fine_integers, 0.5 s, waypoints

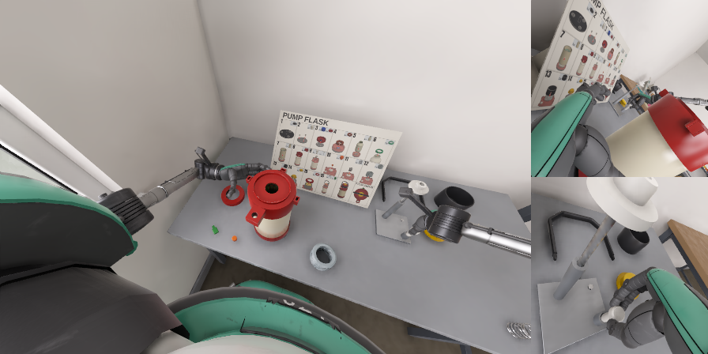R 466 -353 776, 1 0 -100, 72 -69 1, 16, tips 15 31 124, 24 60 125, 7 63 125, -9 41 58, -21 40 53. L 419 191 855, -56 -83 1, -83 56 -1, 96, tips 15 36 106, 21 -130 107, 4 -130 108, -13 -130 105, -30 -123 85. Base. Head 19 48. Camera 106 25 1345, 58 22 -79, 32 -95 -2
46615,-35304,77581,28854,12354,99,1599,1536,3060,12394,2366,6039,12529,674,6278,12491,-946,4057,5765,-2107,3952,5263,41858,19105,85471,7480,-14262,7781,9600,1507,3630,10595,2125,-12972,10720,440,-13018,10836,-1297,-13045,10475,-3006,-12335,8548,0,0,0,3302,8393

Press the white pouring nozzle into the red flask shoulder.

46662,-35275,81202,28863,12359,92,99,1721,4659,11878,2193,5135,12222,630,5411,12125,-1026,4174,5660,-2125,4086,5149,41838,19098,85481,7474,-14268,7783,9600,1526,3639,10587,2120,-12987,10710,444,-13020,10830,-1290,-13020,10517,-3051,-12524,8294,-11,8,5,3302,8388
